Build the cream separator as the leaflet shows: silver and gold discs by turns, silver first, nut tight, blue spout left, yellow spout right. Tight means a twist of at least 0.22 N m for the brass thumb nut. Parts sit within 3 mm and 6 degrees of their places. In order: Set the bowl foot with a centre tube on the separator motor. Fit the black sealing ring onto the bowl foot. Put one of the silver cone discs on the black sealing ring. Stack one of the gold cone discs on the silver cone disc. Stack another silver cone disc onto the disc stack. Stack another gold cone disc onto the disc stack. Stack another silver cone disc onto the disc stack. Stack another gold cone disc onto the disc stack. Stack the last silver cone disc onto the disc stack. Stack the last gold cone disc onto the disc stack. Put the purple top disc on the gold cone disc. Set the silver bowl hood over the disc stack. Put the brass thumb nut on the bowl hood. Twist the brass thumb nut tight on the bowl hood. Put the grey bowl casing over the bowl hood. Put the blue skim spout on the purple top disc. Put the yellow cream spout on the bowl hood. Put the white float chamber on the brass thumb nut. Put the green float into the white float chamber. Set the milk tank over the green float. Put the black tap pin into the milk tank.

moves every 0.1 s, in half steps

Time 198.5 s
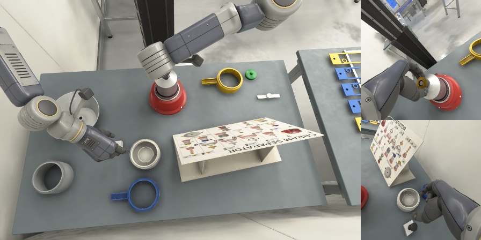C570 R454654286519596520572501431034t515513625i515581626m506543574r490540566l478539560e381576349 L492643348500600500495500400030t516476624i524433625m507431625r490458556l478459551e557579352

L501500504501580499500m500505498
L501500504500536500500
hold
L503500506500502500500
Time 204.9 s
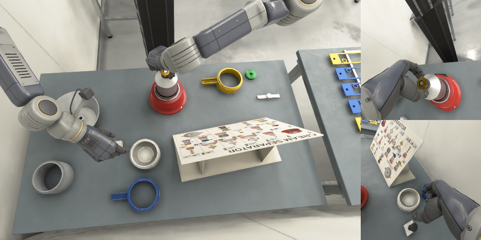C570 R454654286519596520572501431034t515513625i515581626m506543574r490540566l478539560e381576349 L491643348500600500570500429038t515480625i524428625m507427625r490457556l478459551e572583359

L500500503500394500500t500499500i500499500r500502504l500501502
L500500503499396501500r500501504l501502505e572516562
L500498503499404501500r501503504
L500498503500410500500r500501505
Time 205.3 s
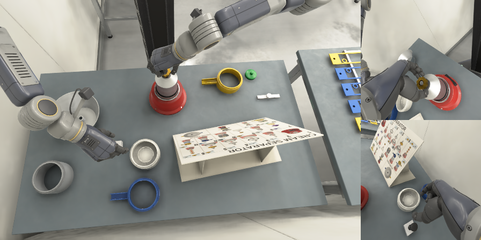C570 R454654286519596520572500431034t515513625i515581626m506543574r490540566l478539560e381576350 L491644348501600500600499496038t515480625i524427625m507427625r490459560l479461556e587586372

L500500503501414501500r500501505l500500502
L500500503499416501500r500500504
L500500503499414501500l500500502
L500498500500408500500r500500502
